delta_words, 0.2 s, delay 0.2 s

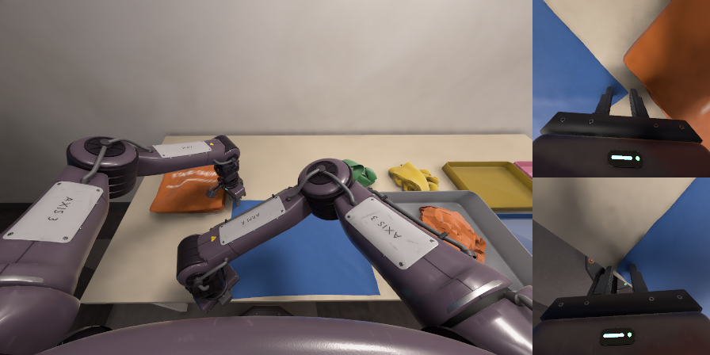R -128 669 99, 0 100 0, 71 -1 71, 30. L -130 669 430, 0 100 -1, -70 1 71, 30. Base. Head 0 50. Camera 682, 0 77 64, 100 0 0

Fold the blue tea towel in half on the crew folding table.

R right 1 down 4 away 1 tipaway 0 close 10 L right 1 down 3 near 1 tipaway 0 close 11 B500500500
